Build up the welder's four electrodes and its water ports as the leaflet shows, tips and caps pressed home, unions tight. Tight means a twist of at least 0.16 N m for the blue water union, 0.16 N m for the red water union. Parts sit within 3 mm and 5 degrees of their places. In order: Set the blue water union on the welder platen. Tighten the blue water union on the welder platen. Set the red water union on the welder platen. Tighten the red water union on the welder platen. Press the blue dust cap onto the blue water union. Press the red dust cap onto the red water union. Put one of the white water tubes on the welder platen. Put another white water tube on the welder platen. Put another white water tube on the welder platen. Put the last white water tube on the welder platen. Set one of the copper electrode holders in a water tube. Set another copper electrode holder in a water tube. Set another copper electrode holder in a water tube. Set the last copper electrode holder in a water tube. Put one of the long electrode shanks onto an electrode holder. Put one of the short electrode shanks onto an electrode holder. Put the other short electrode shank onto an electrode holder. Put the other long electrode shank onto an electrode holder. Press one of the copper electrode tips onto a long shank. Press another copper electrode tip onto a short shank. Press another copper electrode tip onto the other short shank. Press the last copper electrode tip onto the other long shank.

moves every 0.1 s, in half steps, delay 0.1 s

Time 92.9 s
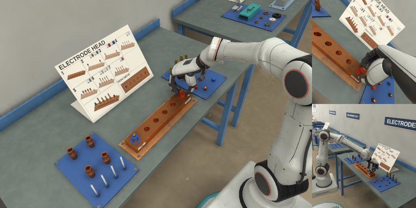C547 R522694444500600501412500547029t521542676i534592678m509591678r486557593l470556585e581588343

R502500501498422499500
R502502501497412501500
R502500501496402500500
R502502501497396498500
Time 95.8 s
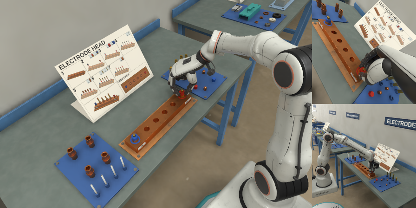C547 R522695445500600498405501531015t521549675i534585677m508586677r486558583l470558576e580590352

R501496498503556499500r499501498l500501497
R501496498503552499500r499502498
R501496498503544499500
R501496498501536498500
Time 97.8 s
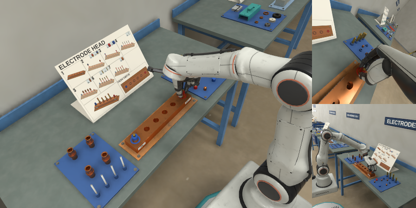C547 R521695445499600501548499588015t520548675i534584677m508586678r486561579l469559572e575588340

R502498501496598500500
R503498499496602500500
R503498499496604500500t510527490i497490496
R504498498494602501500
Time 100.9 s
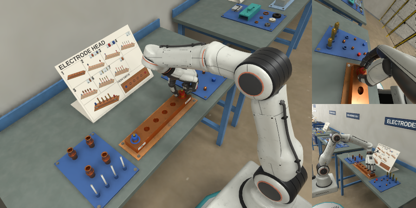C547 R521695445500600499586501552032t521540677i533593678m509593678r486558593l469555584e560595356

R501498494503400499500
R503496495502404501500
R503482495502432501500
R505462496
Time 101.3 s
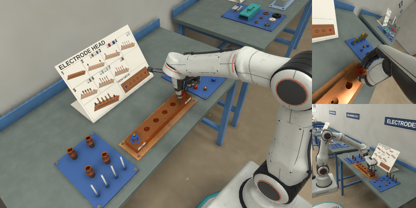C547 R521694445501600499530501595032t521540677i533593678m509593678r486557594l470556584e575588341

R511454505501492503500
R526454516501490503500
R541468528502480501500
R553484535500472500500
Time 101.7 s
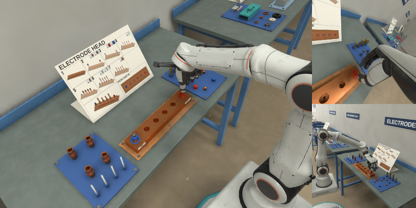C547 R524685447500600500519500598032t521540677i533593678m509593678r486557594l470556584e581587335

R557496540500466500500
R554496538502466501500
R550500533502466501500
R547500531502468501500
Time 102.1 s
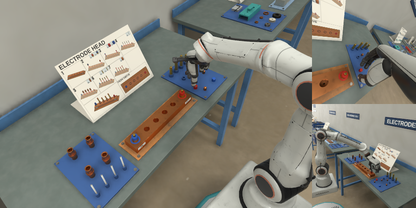C547 R536684455500600499494501600032t521540677i533593678m509593678r486557594l470556584e583586333

R543502529502470501500
R541502528503470499500
R541504528503470499500
R540506527500470500500
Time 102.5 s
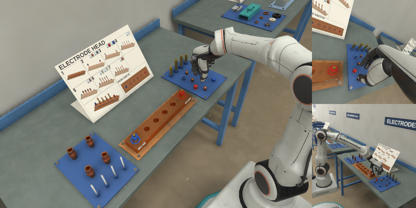C547 R544685462500600500470500595032t521540677i533593678m509593678r486557594l470556584e583587336

R541508528500468500500
R541510528500468500500
R543510529502468501500
R547514531502466501500
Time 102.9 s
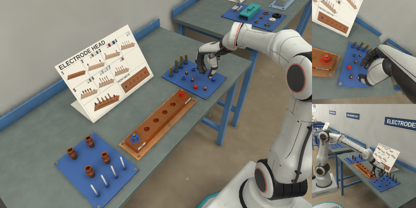C547 R553687468500600499448501585032t521540677i533593678m509593678r486557594l470556584e584588344

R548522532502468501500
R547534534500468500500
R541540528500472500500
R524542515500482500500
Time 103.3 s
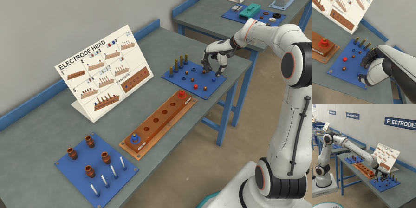C547 R563693475500600500428500570032t521540677i533593678m509593678r486557594l470556584e586591357

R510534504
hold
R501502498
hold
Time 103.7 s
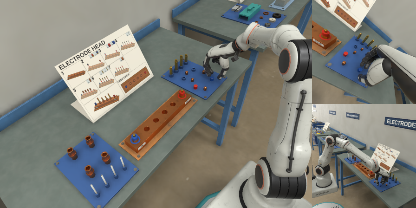C547 R565698477500600500425500566032t521540677i533593678m509593678r486557594l470556584e588594364

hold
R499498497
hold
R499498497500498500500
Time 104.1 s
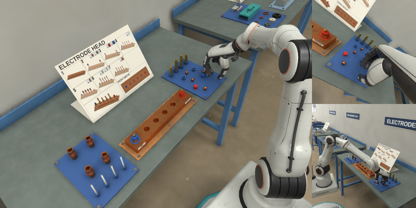C547 R565698477500600500425500566032t521540677i533593678m509593678r486557594l470556584e588594364

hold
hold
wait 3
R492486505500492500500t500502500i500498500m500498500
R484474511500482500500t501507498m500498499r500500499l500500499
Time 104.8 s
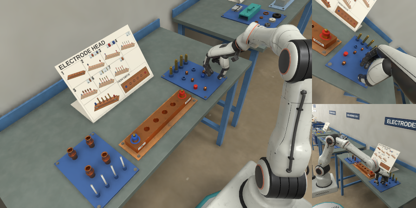C547 R565698477500600500424500565032t521540677i533593678m509593678r486557594l470556584e588594364

R476476516500474500500t500502500i500499500m500499500r499500500l500499500
R472486518500472500500t500506499i500498500m500498500r500500499l500500499
R471492520500470500500t501513496i499494498m500494498r500501496l500501497
R472496518500470500500t500501500i500499500m500499500r500501500l501500500
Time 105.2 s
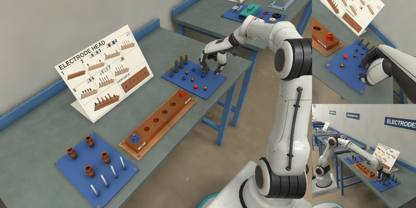C547 R560694480500600500414500551026t522544676i533591678m509591677r486557593l470555584e588597370

R470502519500470500500t500494502r500500502
R468508520499472502500t499490503r500500503l500500502
R477518514499480502500m500502501r500500501l500500501
R489524507502490501500
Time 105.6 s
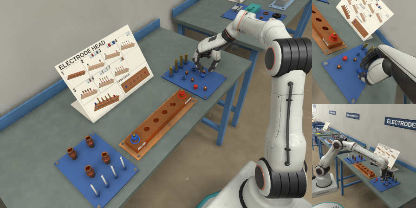C547 R554695485501600500405501530025t522544677i533590678m509590677r486557594l470555584e586603380

hold
R499502497
hold
hold
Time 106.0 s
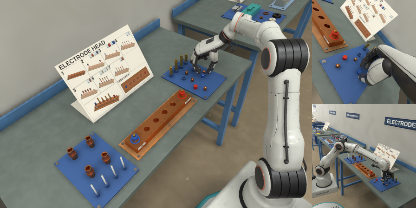C547 R552698486500600500403500526026t521543677i533590678m509591678r486557594l470556585e586605383

hold
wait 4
R501508498
R501518498
R501526498
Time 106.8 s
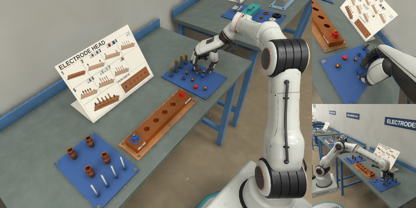C547 R552699486500600500404500526026t521543677i533590678m509591678r486557594l470556585e586605383

R501524498500500500500
R501516498
R501508498
hold
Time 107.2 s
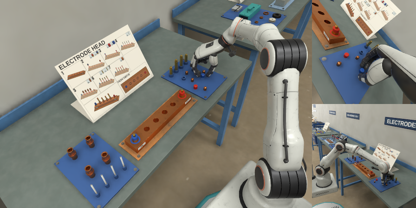C547 R552704486500600500403500526026t521543677i533590678m509591678r486557594l470556585e586606385

hold
hold
Rt500499500
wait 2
R499500497t500505500i500496500m500495500
R500500496500502500500
R500500496500504500500m500495500
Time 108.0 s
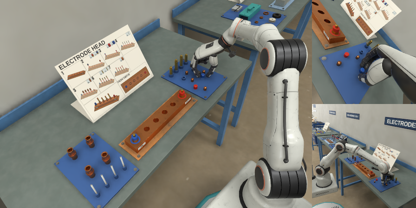C547 R552705486500600500404500526026t521543677i533589678m509590678r486557594l470556585e586606385

R499500497500504500500t500505500i500496500m500495500
Rt500505500i500496500m500495500
R499500497502504501500t500505500m500495500
Rt500503500i500496500m500495500
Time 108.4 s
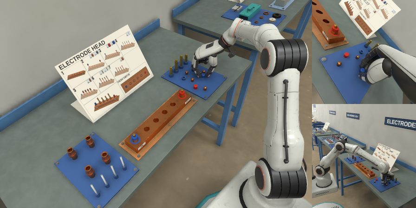C547 R552705486501600500404501529014t521548677i533584678m509583678r486557594l470556585e586606384

R499500497499502502500t501501499i500496500m500500499
R498500499499502502500t501511497i499497499m500496498r500500499l500500499
R499498497500504500500t503521493i498494497m499492495r500500496l501500496
R497478493t503528491i498491496m499488495
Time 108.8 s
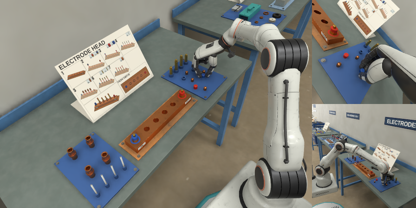C547 R552705486500600500405500531012t521548677i534581678m509581678r486557594l470556584e586605383

R491454488500502500500i498489496r500500496l501501496
R475438468502504501500t502523492i498488496r500500496l501501496
R458438446502506501500r500500496
R446444431500506500500m499488494r500501496l500501497
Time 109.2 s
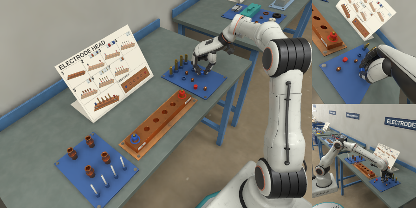C547 R550697483500600500406500533009t522552676i534583678m509581678r486557588l470556579e585602378

R442456426498506499500r500501496l500501497
R439466424498506499500
R437470423500508500500r499501496l500501497
R436474421499508502500
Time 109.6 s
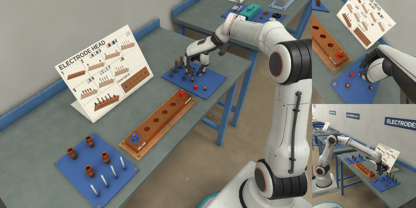C547 R538687468500600500408500538008t522552676i534583678m508581677r486558584l470558575e582593362

R436478421499508502500
R436482421499510502500t501523492r500502498l500501498
R436484421499510502500
R435486420499510502500
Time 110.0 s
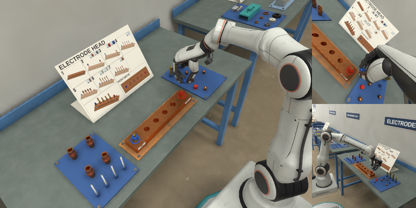C547 R524683451500600501411500545008t522552676i534582678m508581677r486559581l469559573e581588345

R437488423500508500500r499502499
R437490423500508500500
R436490421499510502500
R436492421499510502500
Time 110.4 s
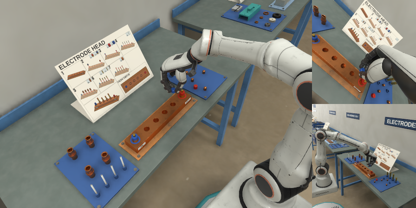C547 R509681434501600501414500551008t521552676i534582678m508581677r486561579l469559572e584586332

R436494421499508502500
R437494423499508502500
R436496421497508501500
R436498421497508501500
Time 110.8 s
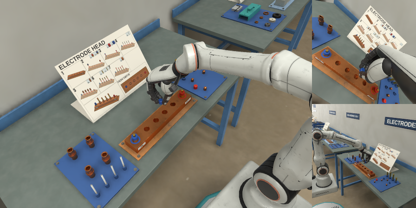C547 R496679417501600501418500557008t521552676i534582678m508581677r485561579l469559572e589586325

R436502421498508503500
R435502422498508503500
R437502423499506502500
R439508424499506502500
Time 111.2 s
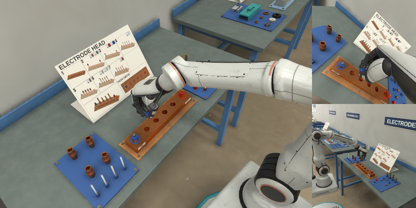C547 R482680399501600501422500563008t521552676i534582678m508581677r485561579l469559572e591587324

R444512430
R463520454497502501500t500522492i498487495m500489495
R481524477496502502500
R495518492
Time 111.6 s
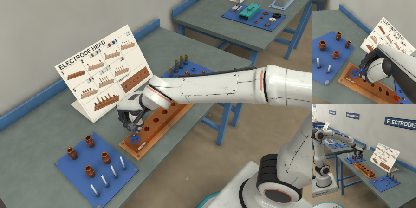C547 R470682385501600501424500565008t521552676i534582678m508581677r485561579l469559572e588586327

R501504498499500502500
hold
hold
hold
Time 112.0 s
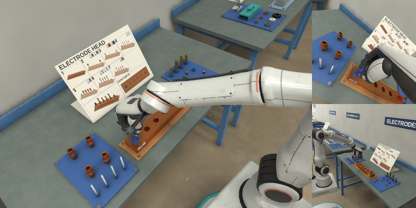C547 R469685384500600500424500566008t520552676i534581677m509581678r485561579l469559572e587586328

hold
R503500502
hold
hold
R502498501
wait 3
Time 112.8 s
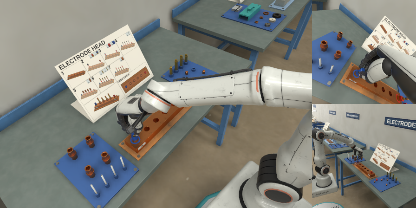C547 R469685385500600500424500566008t520552676i534581677m509581678r485561579l469559572e587586328

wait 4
R503506499502500501500
R504512500506500501500t502523492
R504512500
R503510499
